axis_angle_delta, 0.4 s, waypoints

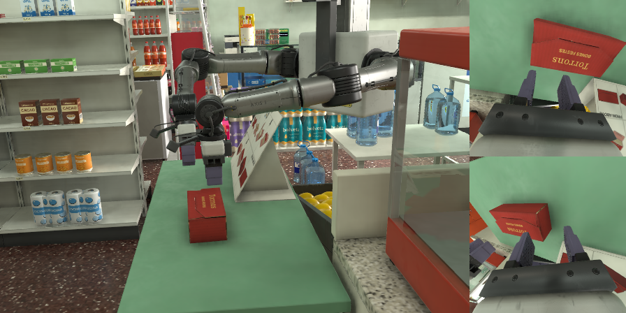R 619 -84 1001, 22 37 -90, -45 -78 -43, 53. L 682 143 1022, 0 0 -100, -50 -87 0, 41. Base. Camera 1293 1051 1412, -57 -76 -29, -79 61 -4

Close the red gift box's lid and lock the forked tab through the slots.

right position: -0.4 -0.6 0.6; rotation: -0.82 0.58 -0.01 2.5; gripper: 9.4
left position: 0.0 0.7 0.5; rotation: -0.58 0.77 0.27 0.6; gripper: 9.4
base: 0.0 0.0 0.0
